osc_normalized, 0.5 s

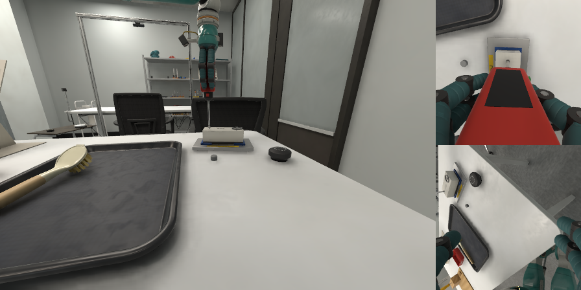R 437 -257 960, 23 60 -77, -27 -72 -64, 109, tips 0 -64 145, 12 63 146, -12 62 147. L 648 258 950, 1 0 -100, 95 31 1, 36, tips 0 25 145, 12 -27 146, -12 -27 146. Base. Head 22 17. Camera 177 36 915, 88 36 -30, 38 -93 0

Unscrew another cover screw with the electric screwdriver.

[0.000, 0.000, 0.000, 0.000, 0.000, 0.000, -0.74, 0.000, 0.000, 0.000, 0.000, 0.000, 0.000, 0.000, 0.000, 0.000, -0.003, -0.001, 0.014, 0.000, 0.000, 0.000, 0.68, 0.000, 0.000, 0.000, 0.000, 0.000, 0.000, 0.000, 0.000, 0.000, 0.000, 0.000, 0.000, 0.000, 0.000]
